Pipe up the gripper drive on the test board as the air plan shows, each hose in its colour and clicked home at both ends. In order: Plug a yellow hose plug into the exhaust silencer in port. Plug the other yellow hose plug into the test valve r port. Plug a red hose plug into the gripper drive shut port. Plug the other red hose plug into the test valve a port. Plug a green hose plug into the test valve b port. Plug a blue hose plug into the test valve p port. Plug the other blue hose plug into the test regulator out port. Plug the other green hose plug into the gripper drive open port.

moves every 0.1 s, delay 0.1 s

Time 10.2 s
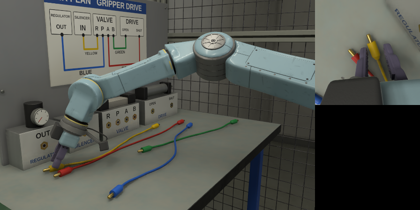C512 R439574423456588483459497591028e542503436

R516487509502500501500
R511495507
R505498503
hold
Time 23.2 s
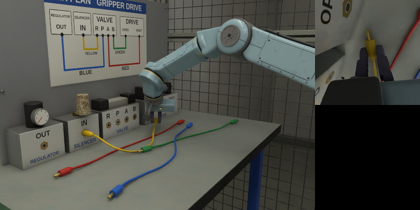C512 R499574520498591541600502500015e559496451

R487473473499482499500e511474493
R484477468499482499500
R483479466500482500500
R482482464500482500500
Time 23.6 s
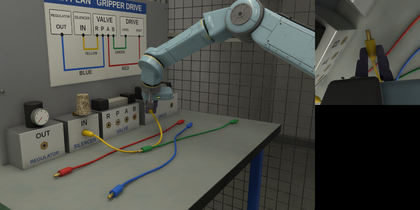C512 R493562509488591539597502526015e563484447

R480484462499481499500
R480488462499482499500
R479491464500482500500
R478494467500482500500
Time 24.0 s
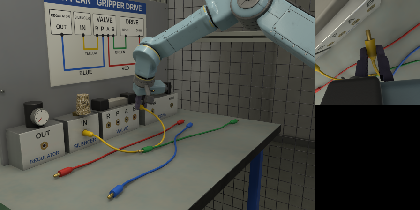C512 R485555493479592534586501551015e564476442

R479497470500482500500e498501499
R479501476500482500500
R482503483500484500500
R486504489499488500500
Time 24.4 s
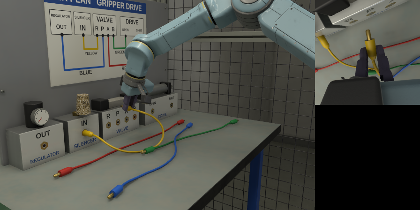C512 R476553480470591528569501573015e563476441

R491502495500492500500
R496501499500496500500
hold
hold
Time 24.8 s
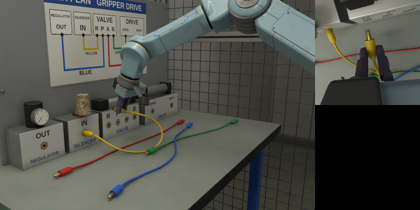C512 R472554477467592523558501581015e562479442

hold
hold
R500507500
R500516500
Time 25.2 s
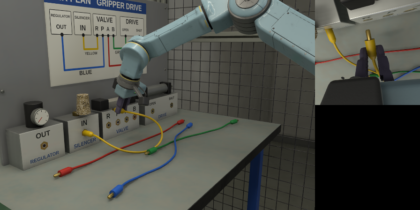C512 R472554477467592523558501581015e562479442

R499525501500500499500
R498529501
R496526503
R493518505
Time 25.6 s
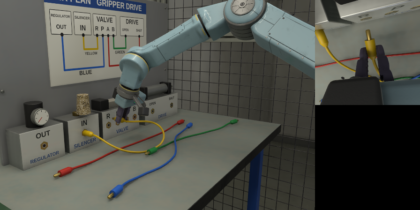C512 R471564477468592523558500581015e559483443

R492509505499500500500
R493503504
R494500505
R493500505
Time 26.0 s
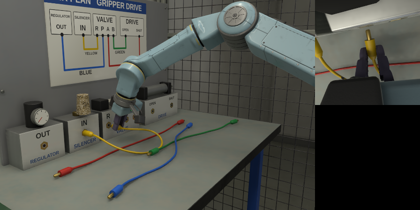C512 R468569479468592522558501581015e556489445

R492500505
R490500507
R489500508
R489500508
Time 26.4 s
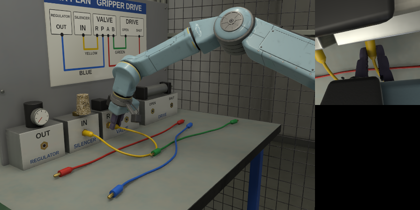C512 R465569481469592522559501581015e554493444

R490500508
R494500505
R498500502
R501500500
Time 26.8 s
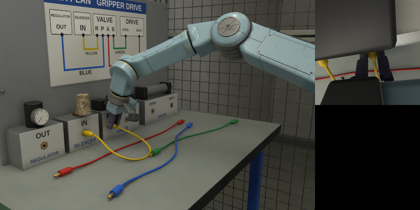C512 R464569482470593521559501581015e552495444

hold
hold
hold
R501499499500500500513
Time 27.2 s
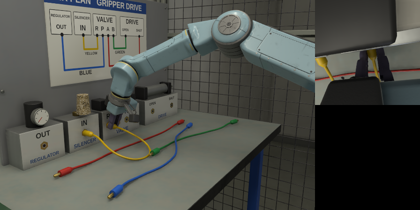C512 R464569482468592522558501581015e553494444

hold
hold
R501500501
R501497499
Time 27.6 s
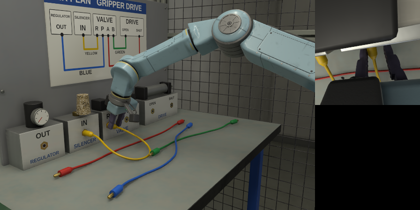C512 R464569482468592522558501581029e553494444

R502490497
R505485496501503500500
R508485498501509501500e506483495
R512485503501515501500e506483495
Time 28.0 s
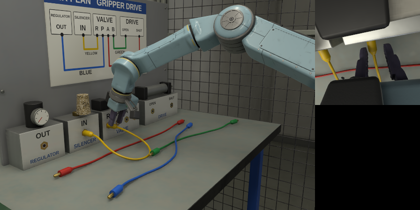C512 R466565481468592523560500580029e554490443

R517487508501517501500e507482494
R521490512501518501506
R525492517501518501500
R528495522501518501500
